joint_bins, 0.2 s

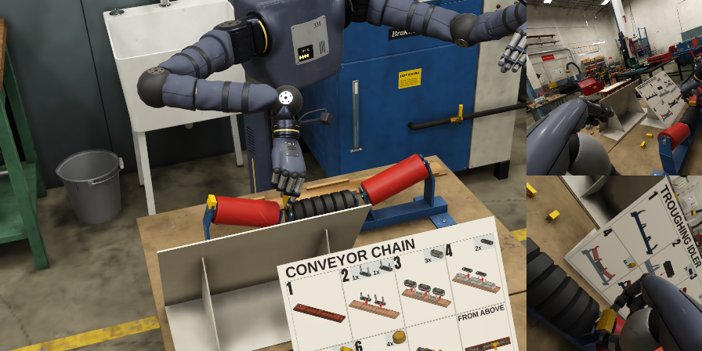R joints 97 70 -101 117 50 -85 65, 511 -395 137, -10 -27 -96, 93 -36 0, 15, tips 15 26 124, 15 68 125, 7 45 63, -10 42 56, -22 42 50. L joints 76 28 -30 55 107 -84 -31, 655 161 336, -9 -62 -78, -50 71 -50, 96, tips 15 12 123, 21 -106 124, 4 -106 125, -13 -107 122, -28 -104 102. Torso joints 702. Camera 1650 -1204 1079, -71 47 -53, 58 81 -7

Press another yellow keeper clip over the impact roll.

126 129 127 129 126 129 129 0 128 128 128 128 128 128 128 128 128 128 128 128 128 128 128 128 128 128 128 128 128 128 255 128 128 128 128 128 128 128 128 128 128 128 128 128 128 128 128
